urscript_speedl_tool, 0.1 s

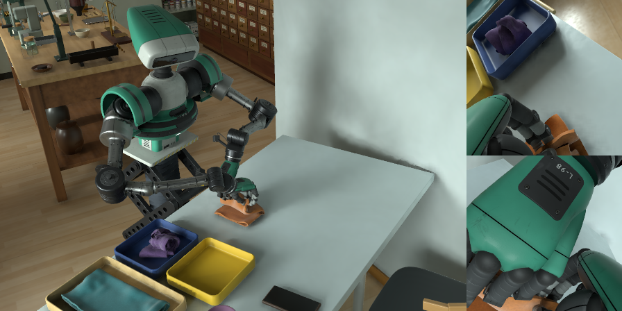R -18 1001 1515, 15 98 15, 67 -21 71, 3, tips 16 43 122, 22 62 127, 4 61 127, -13 52 122, -27 54 109. L -80 1003 1581, 15 98 15, 67 -21 71, 0, tips 17 -44 122, 22 -57 125, 4 -59 125, -13 -53 122, -28 -54 109. Base. Camera 1075, -3 47 88, 100 6 0

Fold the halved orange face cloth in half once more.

speedl(in_tool([0.005, -0.036, 0.025, 0.00, 0.00, 0.00]), a=5) # right
rq_move(255) # right
set_thumb([0.000, 0.000, 0.000]) # right
set_index([0.000, 0.000, 0.000]) # right
set_middle([0.000, 0.000, 0.000]) # right
set_ring([0.000, 0.000, 0.000]) # right
set_little([0.000, 0.000, 0.000]) # right
speedl(in_tool([0.003, -0.029, 0.024, -0.06, 0.08, -0.02]), a=5) # left
rq_move(255) # left
set_thumb([0.000, 0.000, 0.000]) # left
set_index([0.000, 0.000, 0.000]) # left
set_middle([0.000, 0.000, 0.000]) # left
set_ring([0.000, 0.000, 0.000]) # left
set_little([0.000, 0.000, 0.000]) # left
set_base([0.000, 0.000, 0.00])
